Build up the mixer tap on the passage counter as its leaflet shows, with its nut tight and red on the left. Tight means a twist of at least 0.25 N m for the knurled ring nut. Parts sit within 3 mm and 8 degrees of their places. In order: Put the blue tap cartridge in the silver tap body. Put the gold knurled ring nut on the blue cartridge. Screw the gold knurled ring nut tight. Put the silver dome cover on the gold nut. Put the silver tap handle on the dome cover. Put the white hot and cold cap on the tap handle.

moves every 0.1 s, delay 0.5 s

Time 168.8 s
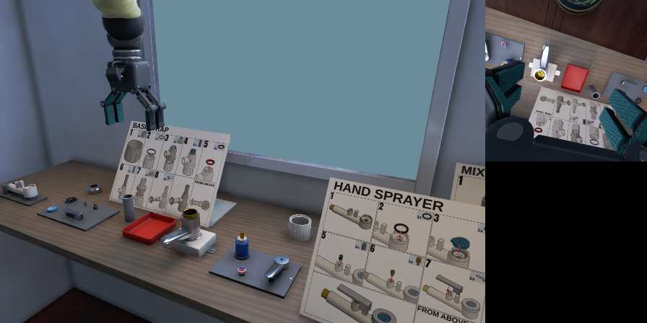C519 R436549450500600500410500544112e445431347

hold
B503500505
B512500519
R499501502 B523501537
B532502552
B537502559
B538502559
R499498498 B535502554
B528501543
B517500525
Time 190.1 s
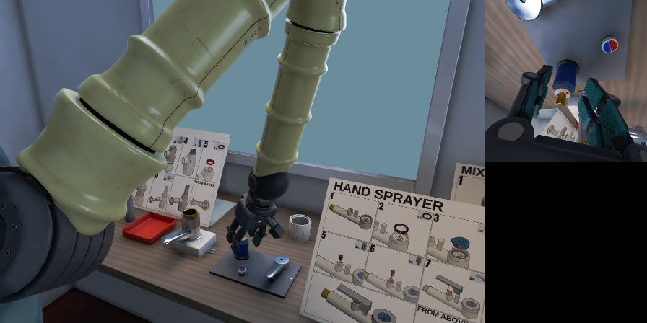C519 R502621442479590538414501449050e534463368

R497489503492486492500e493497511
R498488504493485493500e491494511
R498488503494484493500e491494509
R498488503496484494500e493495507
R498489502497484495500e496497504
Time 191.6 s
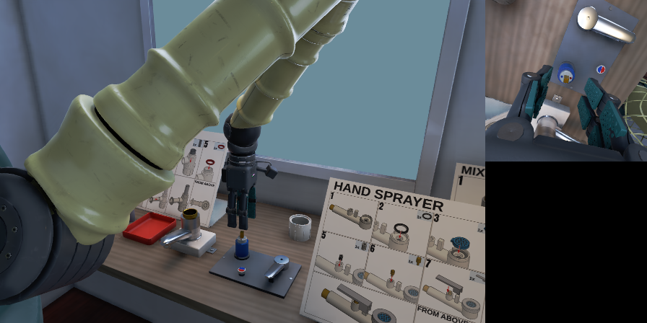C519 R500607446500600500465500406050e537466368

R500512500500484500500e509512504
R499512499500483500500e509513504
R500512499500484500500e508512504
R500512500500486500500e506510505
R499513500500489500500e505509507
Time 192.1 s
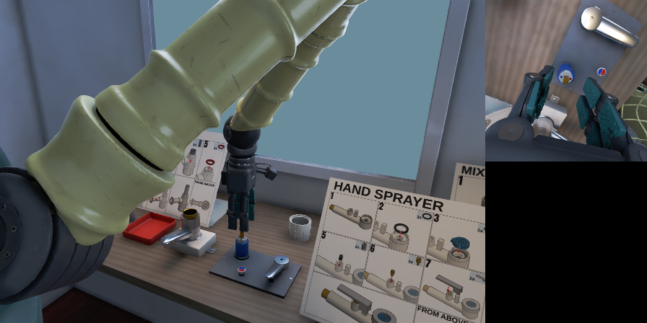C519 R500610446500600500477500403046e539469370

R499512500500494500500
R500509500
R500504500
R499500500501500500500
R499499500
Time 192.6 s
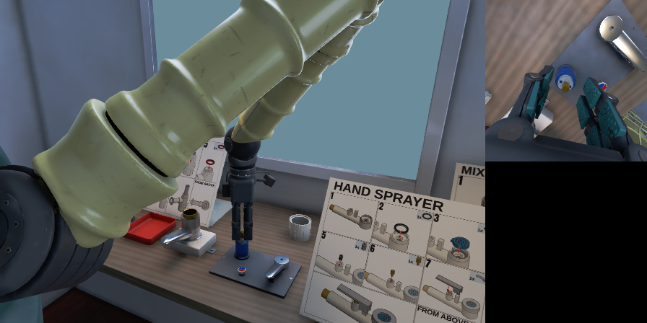C519 R500617446500600499505499400046e543475373

R499500500500500500471
R500500500
hold
hold
hold
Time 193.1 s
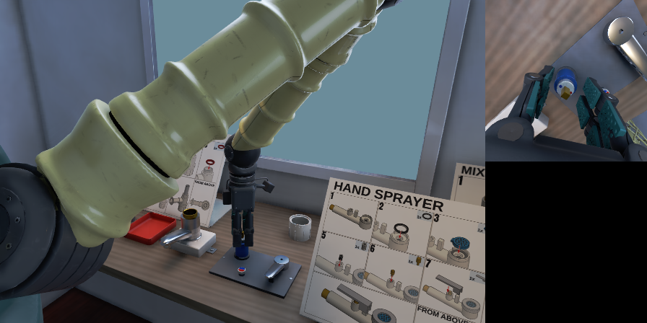C519 R500620446500600500509500400046e543476374

hold
R499491500500500500493
R499482501500501500504
R496476503500504500500
R493476504500507500500e495489492
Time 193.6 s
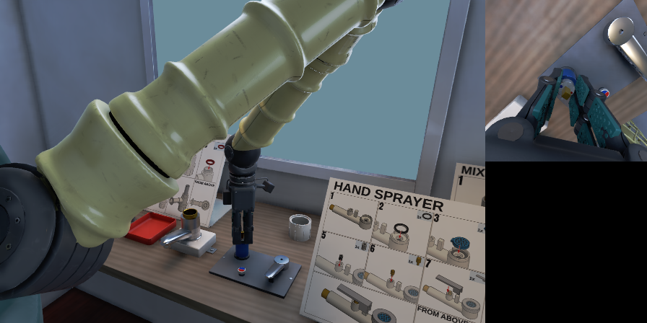C519 R500620446500600500509500400022e543476374

R492479506500512499500e492488496
R491483506500517500500
R491485505500519500500
R491486505500518500500
R491486506500518500500
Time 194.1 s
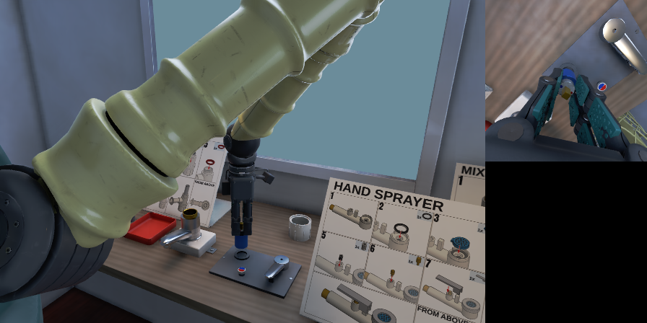C519 R499611447500600500503500400022e542472370

R491486507500518500500
R491487507500518500500e486488504
R490488506500518500500e486489504
R489488506500519500500
R489487507500519500500
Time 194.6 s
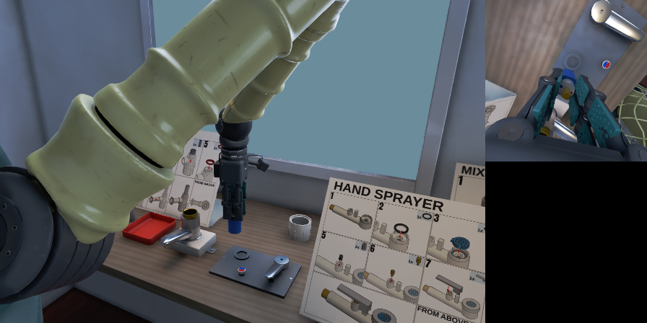C519 R494603450500600500470500405022e534464371

R488488507500518500500
R488489507500518500500
R488490508500518500500
R488490508500518501500e483490506
R487492508500518500500e483491507
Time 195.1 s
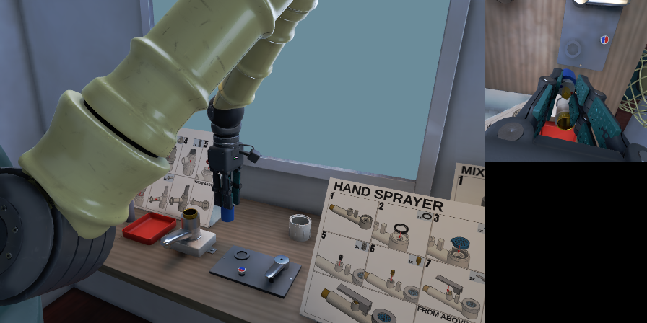C519 R489596454501600500439500421022e525456374

R487493508500519500500
R486494508500519500500
R486494509500518500500
R486495509500518500500
R485497509501518500500
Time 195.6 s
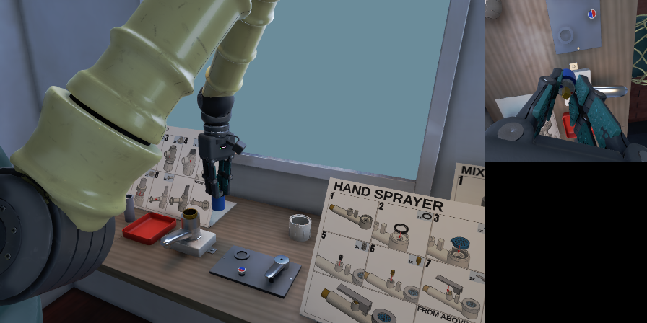C519 R483591458500600500416500446022e514450378

R485498508501518500500
R485500508500518500500
R484502509500518500500e478497514
R483504509500517500500
R485504508500512501500
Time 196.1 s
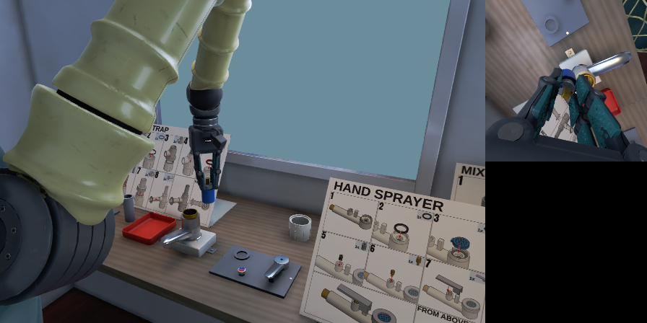C519 R475589463500600500402500478022e501444384

R487503507500506501500
R493502504
hold
R500500500501500500500
hold
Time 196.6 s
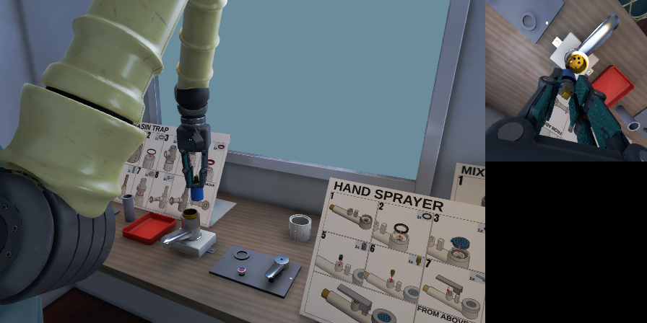C519 R467590468500600499400500508022e489442392

hold
R498502489499501500500
R497505479499502500500
R497507479500502500500
R498508486500502500500
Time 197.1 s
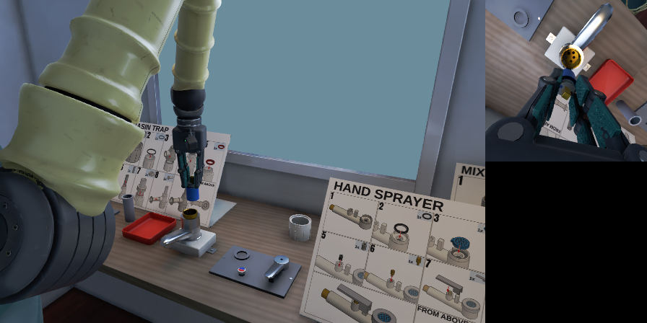C519 R465591469500600500401500510022e487443393

R499509493
R500509498
R500508500
R500507500
R500504500
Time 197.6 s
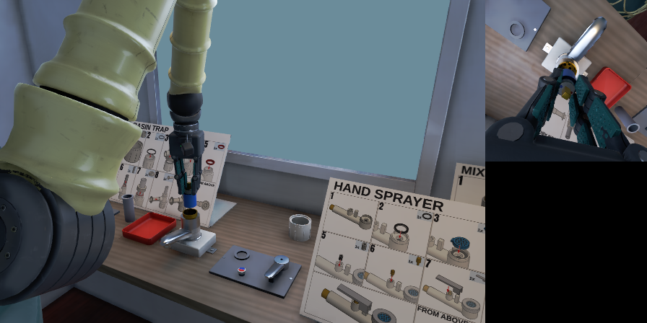C519 R464594461500600500401500513022e485441391

hold
hold
hold
hold
R500507500
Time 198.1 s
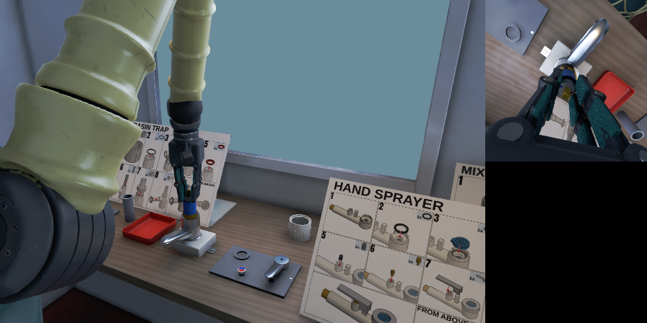C519 R464598461500600500401500513022e484442394

R500513500
R499516500
R499514500
R499511500
R500508500
R500504500
hold
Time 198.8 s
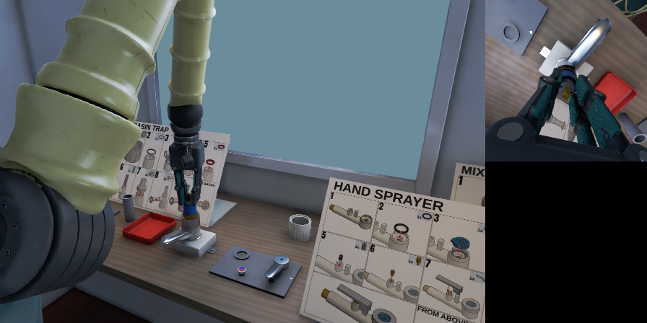C519 R464602461500600500401500513022e483444398

hold
R500501500500500500540
R500500499500500500540
R500500499500500500538
hold
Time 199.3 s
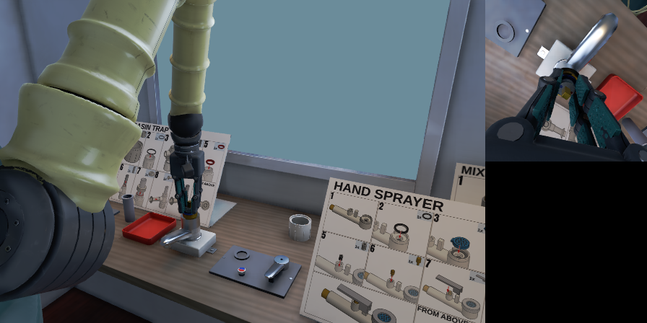C519 R464606461500600500401500513022e482446401

hold
hold
hold
hold
hold
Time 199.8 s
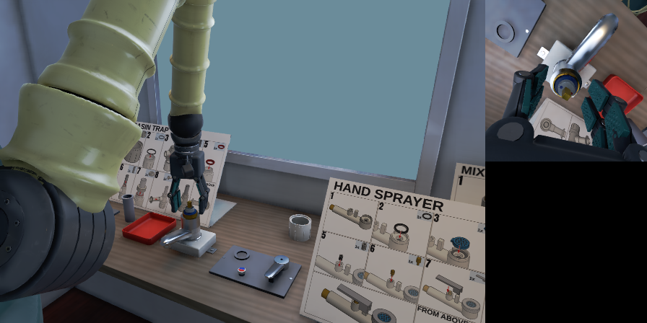C519 R464606461500600500401500513062e482446401

hold
R500487500e504494489
R503474501e510489478
R517468500e519489470
R532471499500501500500e527493468
R545479500500502500500e532498471
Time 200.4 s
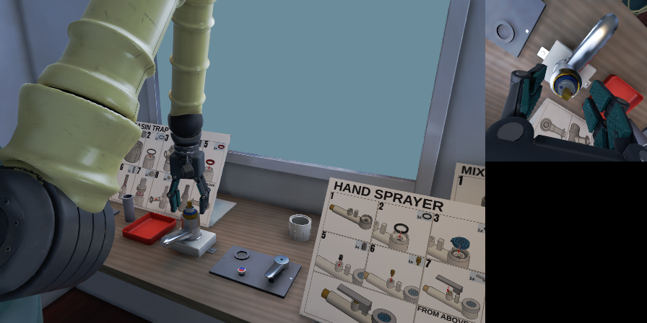C519 R464606461500600500401500513066e482446401

R553488500500503499500e533503476
R556495499500504499500e532506481
R556498499500504500500
R556501500500504499500
R556502500500504499500
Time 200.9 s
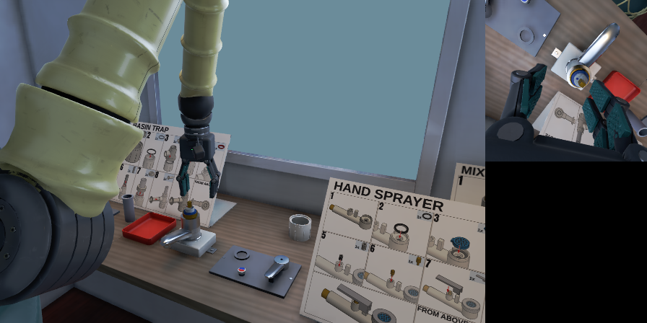C519 R477592461500600500401500515066e493442386

R555502500499505499500e526512489
R555501501500505499500
R556502501500504499500
R556502500500504499500
R556503499500504499500e524515492
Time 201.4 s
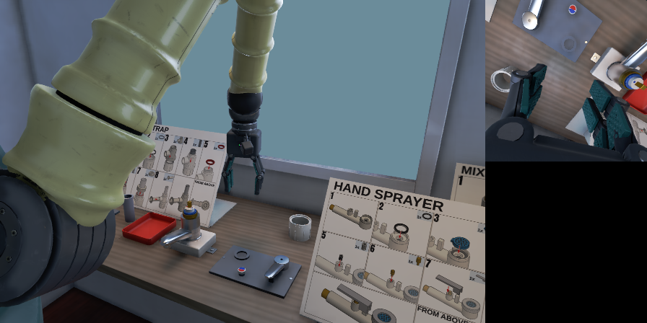C519 R507591460499600500402499522066e510446377

R555504499500504499500e524516492
R555507499500504499500e522518495
R555510499500504499500e521519498
R553513499500504499500e522521499
R552515498500504499500e522522501
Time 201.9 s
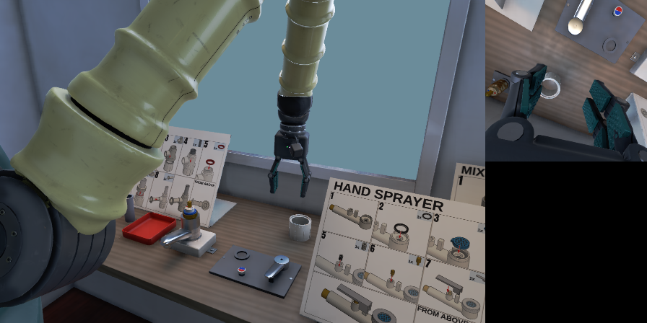C519 R537592459499600500405499530066e524454370

R551518497500504499500e521524502
R551521497500504499500e520525503
R550524496500504499500e520528504
R550525496500504499500e520529504
R549526497501504499500e520531505
